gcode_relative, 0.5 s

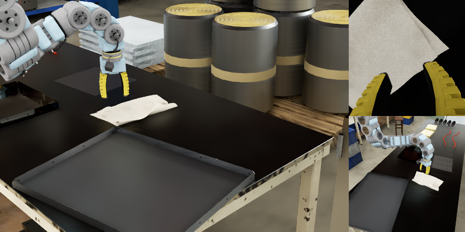R 564 140 61, 0 1 -100, -88 48 0, 54. Camera -416 -1233 729, 62 67 -41, 73 -68 -2

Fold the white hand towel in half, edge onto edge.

G91 G1 X-33.8 Y6.4 Z-1.7 A0.0 B0.0 C20.2 S52.5
